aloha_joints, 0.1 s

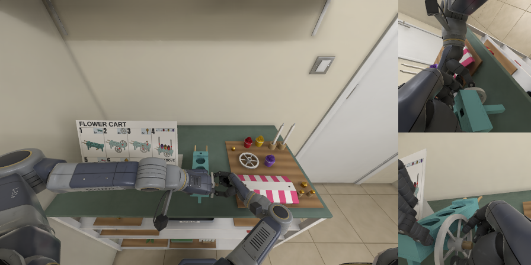R joints -84 42 133 113 48 -94 -45, 405 -62 70, 19 84 -50, 94 -1 34, 25, tips 15 19 124, 15 75 125, 7 43 74, -10 40 65, -21 39 60. L joints 39 82 -98 125 60 -49 -6, 359 -3 115, 37 -2 -93, 3 100 0, 44, tips 15 -6 125, 15 -85 126, 6 -45 63, -10 -43 56, -22 -42 51. Torso joints 539. Base. Head 0 41. Camera 117 1 608, 75 0 -66, 0 -100 0
[0.685, 1.431, -1.713, 2.178, 1.051, -0.853, -0.102, 0.46, 0.015, -0.006, 0.125, 0.015, -0.085, 0.126, 0.006, -0.045, 0.063, -0.010, -0.043, 0.056, -0.022, -0.042, 0.051, -1.460, 0.737, 2.313, 1.969, 0.842, -1.647, -0.779, 0.26, 0.015, 0.019, 0.124, 0.015, 0.075, 0.125, 0.007, 0.043, 0.074, -0.010, 0.040, 0.065, -0.021, 0.039, 0.060, 0.539, 0.000, 0.000, 0.000, 0.000, 0.721]

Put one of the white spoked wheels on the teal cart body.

[0.686, 1.432, -1.713, 2.178, 1.054, -0.851, -0.105, 0.30, 0.016, -0.028, 0.123, 0.016, -0.065, 0.124, 0.006, -0.044, 0.062, -0.010, -0.043, 0.056, -0.021, -0.041, 0.051, -1.455, 0.732, 2.309, 1.969, 0.843, -1.650, -0.775, 0.26, 0.015, 0.019, 0.124, 0.015, 0.075, 0.125, 0.007, 0.043, 0.074, -0.010, 0.040, 0.065, -0.022, 0.039, 0.059, 0.539, 0.000, 0.000, 0.000, 0.000, 0.722]
